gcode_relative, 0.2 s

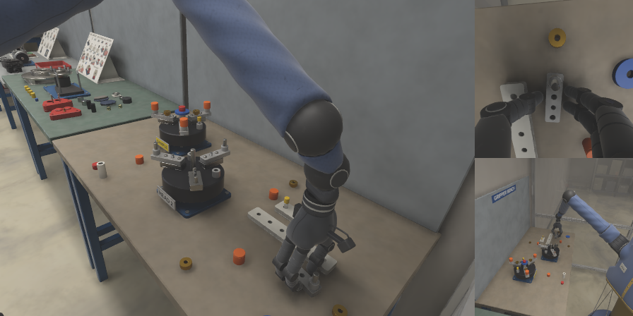R 335 -978 24, 0 0 -100, -81 59 0, 37, tips 0 -31 176, 15 28 178, -15 28 178. Base. Camera -134 -968 540, 83 27 -48, 34 -94 5

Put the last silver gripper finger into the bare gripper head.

G91 G1 X0.1 Y0.0 Z-2.0 A0.0 B0.0 C0.0 S29.2
M100 (thumb) 0.0 2.5 0.0
M100 (index) 0.0 -2.9 0.0
M100 (middle) 0.0 -2.9 0.0
